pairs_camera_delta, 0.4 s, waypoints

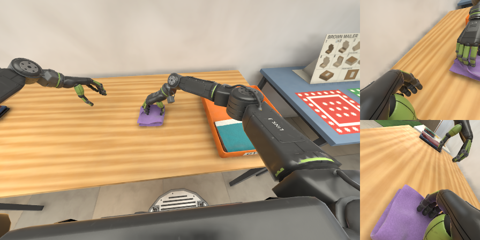R -144 -39 661, -13 67 73, -99 -9 -9, 57, tips 15 7 124, 21 80 125, 4 80 125, -12 81 121, -27 83 109. L -400 -106 580, 23 64 73, -44 74 -51, 62, tips 15 -9 125, 21 -85 126, 4 -85 125, -13 -86 122, -27 -84 110. Base. Head -5 52. Camera 526, 0 -62 -79

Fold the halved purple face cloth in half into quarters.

R: position x=-4 y=+2 z=+3 grip=+14 thumb thumb_x=+0 thumb_y=-8 thumb_z=+0 index index_x=+0 index_y=+5 index_z=+0 middle middle_x=+0 middle_y=+6 middle_z=+0 ring ring_x=+0 ring_y=+6 ring_z=+0 little little_x=+0 little_y=+5 little_z=+0 | L: position x=+0 y=+0 z=+0 thumb thumb_x=+0 thumb_y=+0 thumb_z=+0 index index_x=+0 index_y=+0 index_z=+0 middle middle_x=+0 middle_y=+0 middle_z=+0 ring ring_x=+0 ring_y=+0 ring_z=+0 little little_x=-1 little_y=-4 little_z=-2 | base forward=+0 left=+0 turn_left=+0.0
